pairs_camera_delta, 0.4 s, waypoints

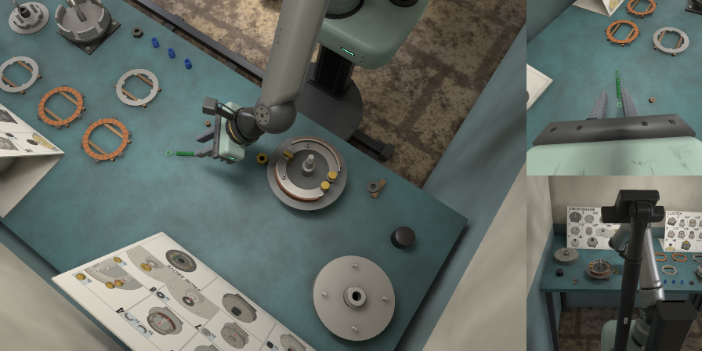R -133 -64 858, -69 22 69, 3 -94 33, 25. Camera 863, 0 -33 -94

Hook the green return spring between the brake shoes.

position x=-3 y=-4 z=+16 rotation rx=+0.0 ry=-0.1 rz=+0.1
